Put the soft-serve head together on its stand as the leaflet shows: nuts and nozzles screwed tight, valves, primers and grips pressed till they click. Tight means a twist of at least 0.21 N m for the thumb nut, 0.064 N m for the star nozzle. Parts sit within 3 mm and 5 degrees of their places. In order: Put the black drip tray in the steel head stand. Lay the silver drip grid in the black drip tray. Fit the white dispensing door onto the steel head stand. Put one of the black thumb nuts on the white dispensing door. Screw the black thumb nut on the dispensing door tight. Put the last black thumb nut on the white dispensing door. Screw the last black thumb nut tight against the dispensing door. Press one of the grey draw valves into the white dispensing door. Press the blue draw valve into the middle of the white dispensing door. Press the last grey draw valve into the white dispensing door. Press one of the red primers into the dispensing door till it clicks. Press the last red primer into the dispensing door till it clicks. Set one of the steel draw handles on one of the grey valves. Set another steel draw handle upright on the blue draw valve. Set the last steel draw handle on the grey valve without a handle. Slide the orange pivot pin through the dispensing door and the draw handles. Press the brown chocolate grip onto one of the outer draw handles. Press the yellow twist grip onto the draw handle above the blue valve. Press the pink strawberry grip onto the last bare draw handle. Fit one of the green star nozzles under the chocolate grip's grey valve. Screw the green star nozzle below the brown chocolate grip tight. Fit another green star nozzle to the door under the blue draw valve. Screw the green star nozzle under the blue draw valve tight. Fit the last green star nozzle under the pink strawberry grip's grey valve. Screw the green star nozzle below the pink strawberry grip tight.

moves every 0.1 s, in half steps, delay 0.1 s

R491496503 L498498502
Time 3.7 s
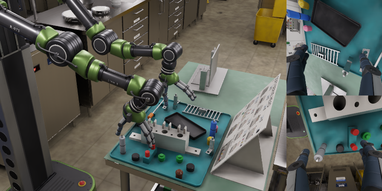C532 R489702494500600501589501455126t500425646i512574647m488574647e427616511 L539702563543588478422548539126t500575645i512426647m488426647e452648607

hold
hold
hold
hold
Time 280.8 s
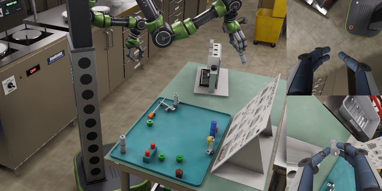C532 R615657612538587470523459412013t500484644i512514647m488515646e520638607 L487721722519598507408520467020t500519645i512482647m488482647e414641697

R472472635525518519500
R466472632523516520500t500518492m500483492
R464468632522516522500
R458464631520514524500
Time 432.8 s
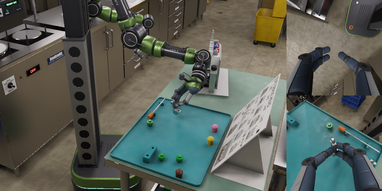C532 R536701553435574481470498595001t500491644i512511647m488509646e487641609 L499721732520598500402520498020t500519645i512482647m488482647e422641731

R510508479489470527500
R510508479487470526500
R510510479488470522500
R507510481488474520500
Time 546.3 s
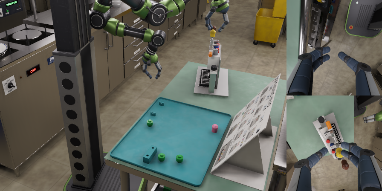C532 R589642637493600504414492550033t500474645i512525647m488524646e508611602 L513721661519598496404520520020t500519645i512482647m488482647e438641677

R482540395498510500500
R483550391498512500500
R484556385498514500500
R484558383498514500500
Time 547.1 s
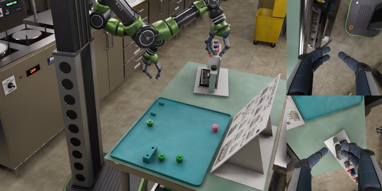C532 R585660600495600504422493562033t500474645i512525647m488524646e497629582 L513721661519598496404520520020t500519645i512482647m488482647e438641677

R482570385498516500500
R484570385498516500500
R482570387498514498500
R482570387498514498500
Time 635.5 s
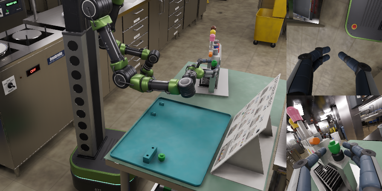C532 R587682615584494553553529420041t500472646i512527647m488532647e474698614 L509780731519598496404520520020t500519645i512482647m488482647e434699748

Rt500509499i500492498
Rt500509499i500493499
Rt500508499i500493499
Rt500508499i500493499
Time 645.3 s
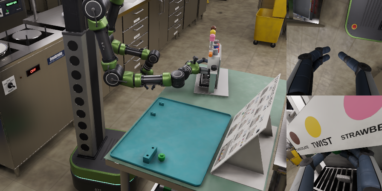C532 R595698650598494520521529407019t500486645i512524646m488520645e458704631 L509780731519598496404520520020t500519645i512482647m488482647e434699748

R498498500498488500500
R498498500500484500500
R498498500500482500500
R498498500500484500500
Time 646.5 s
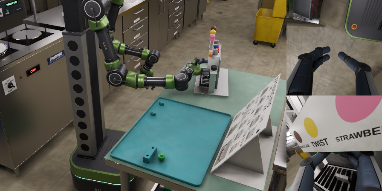C532 R595698650594493533534529410019t500486646i512523646m488520645e463703630 L509780731519598496404520520020t500519645i512482647m488482647e434699748

hold
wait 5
R492502497497504504500t500503499i500494499
R485498493497510506500t500499500i500499500
R475498493493508503500t500499500i500502500m500502500
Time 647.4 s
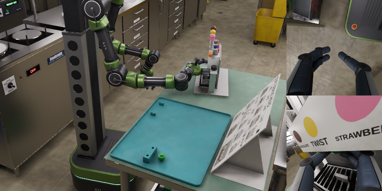C532 R595698650595494532532529410020t500484646i512523646m488520645e463703630 L509780731519598496404520520020t500519645i512482647m488482647e434699748

R467498494488504500500t500498499i500503499m500503500
R464498498485500495500t500497499i500504499m500505500
R465498504485496495500t500489500i500506500m500508501
R471500513485492493500t500489500i500504501m500506501
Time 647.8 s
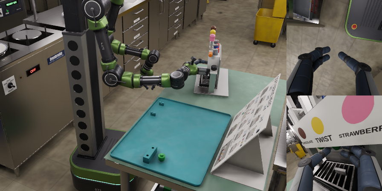C532 R590698649595496530530522407027t500481645i512527646m488523645e457705630 L509780731519598496404520520020t500519645i512482647m488482647e434699748

R474500518485490495500t500492500i500500501m500502501
R483500515489492496500i500497501
Ri500497500
hold
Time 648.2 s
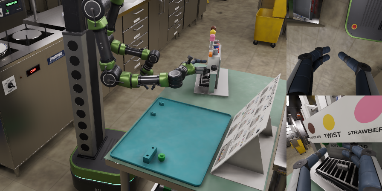C532 R586698651594496535535514407038t500472645i512528647m488527646e455705631 L509780731519598496404520520020t500519645i512482647m488482647e434699748

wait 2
R500498502t500497500i500503500m500503500
R501496504
R507496505
R513496504
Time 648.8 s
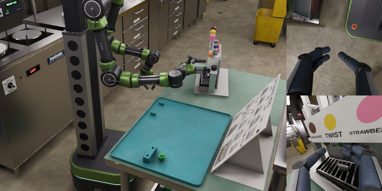C532 R586698652593496535535514408042t500469645i512529647m488529646e455705631 L509780731519598496404520520020t500519645i512482647m488482647e434699748

R518498503
R520498504
R522498502
R522498502
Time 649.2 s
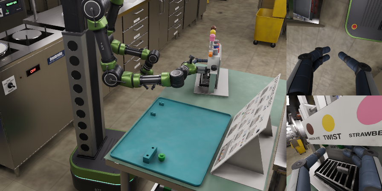C532 R589698652594496535535514407045t500469645i512533647m488529646e457705630 L509780731519598496404520520020t500519645i512482647m488482647e434699748

R522500502i500496500
R520500500i500494500
R514500490
R504500478i500493500
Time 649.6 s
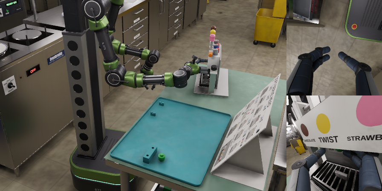C532 R593698651594496535535514407046t500469645i512534647m488529646e461704630 L509780731519598496404520520020t500519645i512482647m488482647e434699748

R488498476i500494500
R475498483i500497500
R466498496i500501500
R464498508
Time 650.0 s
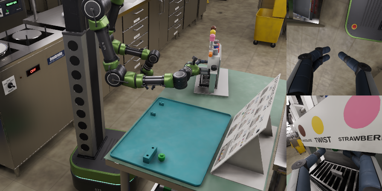C532 R591698648593496535536514408042t500469645i512527647m488529646e461704629 L509780731519598496404520520020t500519645i512482647m488482647e434699748

R470498519
R479500525i500502500
R494498521i500501500
R508498514
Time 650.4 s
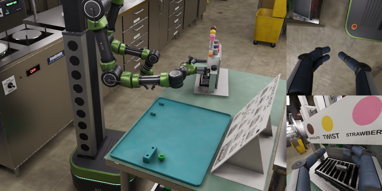C532 R586698651594496535535514408044t500469645i512529647m488529646e456705630 L509780731519598496404520520020t500519645i512482647m488482647e434699748

R515498507
R518498503
R520500504
R522500502
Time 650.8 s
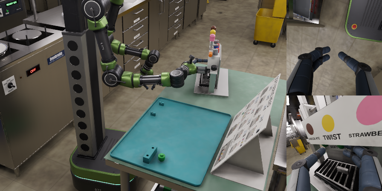C532 R589698651594496535535514407045t500469645i512532647m488529646e457705630 L509780731519598496404520520020t500519645i512482647m488482647e434699748

R522500502i500496500
R522500500
R516500491i500494499
R506500479i500493499
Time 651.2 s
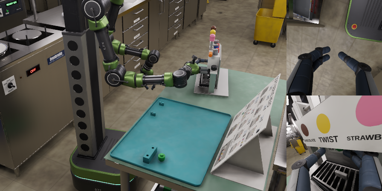C532 R592698651594496535535514407046t500469645i512534647m488529646e461704630 L509780731519598496404520520020t500519645i512482647m488482647e434699748

R490498478i500494499
R474498485i500497500
R465498500i500501500
R464498510
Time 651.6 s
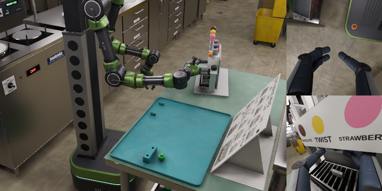C532 R591698648593496535536514408042t500469645i512527646m488529646e461704629 L509780731519598496404520520020t500519645i512482647m488482647e434699748

R472498521i500503500
R481500525
R496500522
R510500512
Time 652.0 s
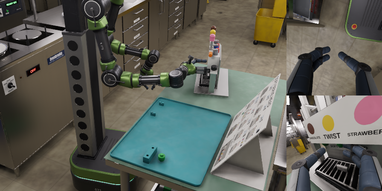C532 R587698651594496535535514408044t500469645i512530646m488529646e456705630 L509780731519598496404520520020t500519645i512482647m488482647e434699748

R518500503
R520498502
R522500502i500498501
R522498500
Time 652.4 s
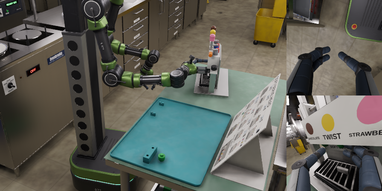C532 R589698652594496535535514407045t500469645i512533646m488529646e457704630 L509780731519598496404520520020t500519645i512482647m488482647e434699748

R522498500i500496501
R522498500i500495501
R518498489
R506498479i500493500
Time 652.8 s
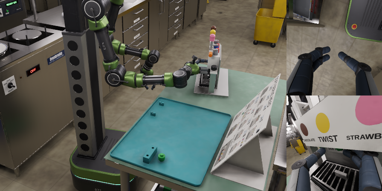C532 R593698651594496535535514407045t500469645i512533647m488529646e461704630 L509780731519598496404520520020t500519645i512482647m488482647e434699748

R488496477
R474496485i500499500
R466496498i500502499
R466498506
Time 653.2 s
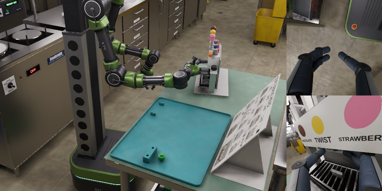C532 R591698648593496535535514408043t500469645i512528647m488529646e461704629 L509780731519598496404520520020t500519645i512482647m488482647e434699748

R482498509
R500500512i500501500
R509498518
R508500526
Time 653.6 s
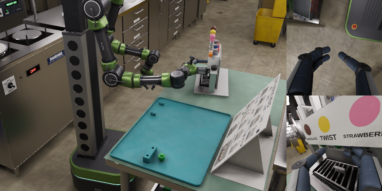C532 R589698650594496535535514408044t500469645i512530646m488529646e458704630 L509780731519598496404520520020t500519645i512482647m488482647e434699748

R506500523
R505500519
R510500512
R513500508i500494500
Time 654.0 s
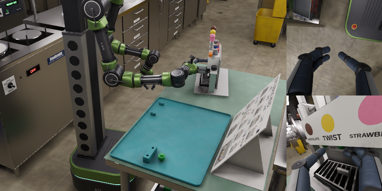C532 R589698652594496534535514407046t500469645i512535646m488529646e458704630 L509780731519598496404520520020t500519645i512482647m488482647e434699748

R515500505i500493501
R515500505i500492501
R513498506i500491501
R509498508i500490501
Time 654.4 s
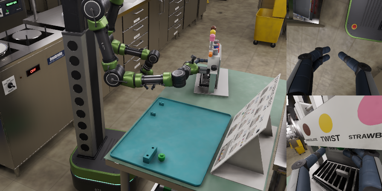C532 R591698652594496534534514407046t500469645i512535647m488529646e459704630 L509780731519598496404520520020t500519645i512482647m488482647e434699748

Ri500488500
Ri500487499
Ri500486498
Ri500485498
Ri500484498
hold
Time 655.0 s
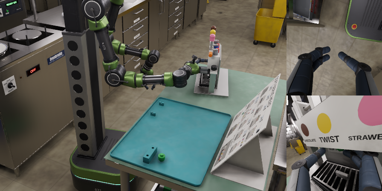C532 R592698652594496534535514407046t500469645i512535648m488529646e461704630 L509780731519598496404520520020t500519645i512482647m488482647e434699748

Ri500483497
Ri500482497
Ri500482496
Ri500481496
R500498500i500481496
R503498482i500480496
R501500474
R487498479i500483496
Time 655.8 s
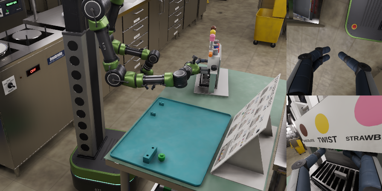C532 R593698650594496535535514407044t500469645i512530647m488529646e461704630 L509780731519598496404520520020t500519645i512482647m488482647e434699748

R472498499i500489496
R456500521i500494498
R462500532i500498499
R483498527i500498499
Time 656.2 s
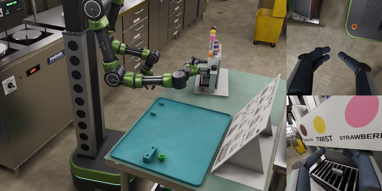C532 R590698649594496535535514407039t500469645i512521645m488529646e459704630 L509780731519598496404520520020t500519645i512482647m488482647e434699748

R505498515i500505501
R515498505i500510502
R516500499i500511502
R521498498i500514504
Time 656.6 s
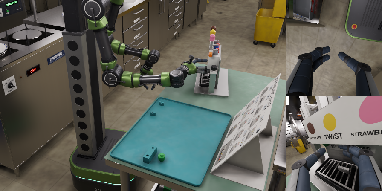C532 R588698652594496535535514407038t500469645i512518643m488529646e457705631 L509780731519598496404520520020t500519645i512482647m488482647e434699748

R527498497i500517505
R533498498i500520506
R534498492i500524507
R532496481i500529508
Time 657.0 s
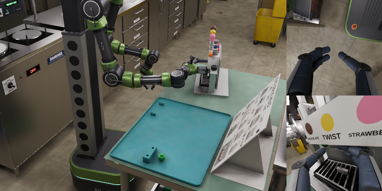C532 R589698651594495535535514407036t500469645i512515640m488529646e459704630 L509779731520598496404520520020t500519645i512482647m488482647e434699748

R523496476i500533509
R508496479i500539510
R494496489i500544510
R484498497i500547509
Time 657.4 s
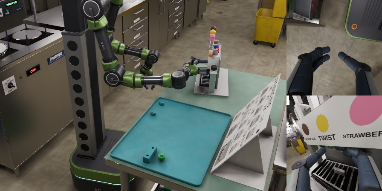C532 R590698649593495535536514408034t500469645i512511639m488529646e460704630 L509780732520598496404520520020t500519645i512482647m488482647e434699748

R489500504i500546506
R496500509i500498499
R502498513i500479498
R502494521i500476498
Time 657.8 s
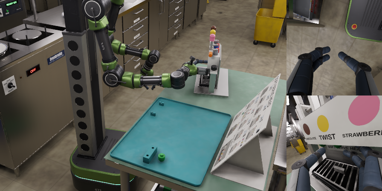C532 R589698649594496535535514408056t500469645i512555648m488529646e458704630 L510780731519598496404520520020t500519645i512482647m488482647e434699748

R504496523
R505498519i500494499
R508500514i500495500
R511500508i500492500
